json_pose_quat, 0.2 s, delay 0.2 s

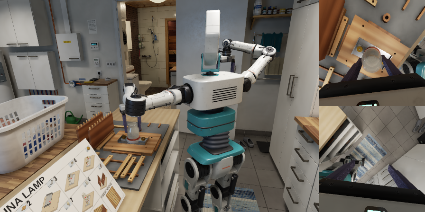R 350 -368 319, 0 0 -100, 0 -100 0, 128. L 207 457 109, 0 0 -100, -1 -100 0, 74. Base. Camera -895 761 647, 86 -38 -33, -42 -91 -3
{"right": {"position": [0.350, -0.368, 0.319], "rotation": [0.001, -1.000, 0.000, 0.000], "gripper": 0.128}, "left": {"position": [0.207, 0.457, 0.109], "rotation": [0.000, 1.000, -0.006, 0.001], "gripper": 0.074}, "base": [0.000, 0.000, 0.000]}

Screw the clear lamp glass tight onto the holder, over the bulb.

{"right": {"position": [0.350, -0.369, 0.319]}, "left": {"position": [0.208, 0.457, 0.108], "rotation": [0.000, 1.000, -0.007, 0.000], "gripper": 0.087}}
